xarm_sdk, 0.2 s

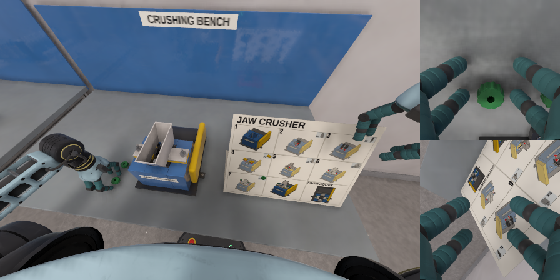R 331 -332 314, 0 -1 -100, 87 49 0, 36, tips 19 -26 131, 19 26 131, -19 26 131, -19 -26 131. L 301 417 17, 0 0 -100, 100 -4 0, 42, tips 19 29 131, 19 -29 131, -19 -29 131, -19 29 131. Camera 126 7 550, 60 5 -79, 9 -100 0
right.set_servo_cartesian([331.4, -331.7, 314.3, -179.8, 0.4, 119.6])
right.set_gripper_position(278)
right.move_thumb(18.5, -26.2, 130.8)
right.move_index(18.6, 26.4, 131.1)
right.move_middle(-18.6, 26.2, 131.1)
right.move_ring(-18.6, -26.4, 131.1)
left.set_servo_cartesian([301.2, 416.7, 17.1, 179.8, 0.1, 87.6])
left.set_gripper_position(321)
left.move_thumb(18.6, 29.3, 131.3)
left.move_index(18.6, -29.1, 130.8)
left.move_middle(-18.6, -29.2, 130.9)
left.move_ring(-18.6, 29.3, 131.1)

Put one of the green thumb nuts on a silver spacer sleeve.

right.set_servo_cartesian([331.3, -331.6, 314.3, -179.8, 0.4, 119.6])
right.set_gripper_position(280)
right.move_thumb(18.5, -26.2, 131.6)
right.move_index(18.6, 26.3, 131.1)
right.move_middle(-18.6, 26.4, 131.2)
right.move_ring(-18.6, -25.8, 131.2)
left.set_servo_cartesian([302.1, 417.3, 16.1, 179.8, 0.0, 87.6])
left.set_gripper_position(195)
left.move_thumb(18.5, 18.8, 131.3)
left.move_index(18.6, -19.6, 130.8)
left.move_middle(-18.6, -19.2, 130.9)
left.move_ring(-18.6, 19.3, 131.1)
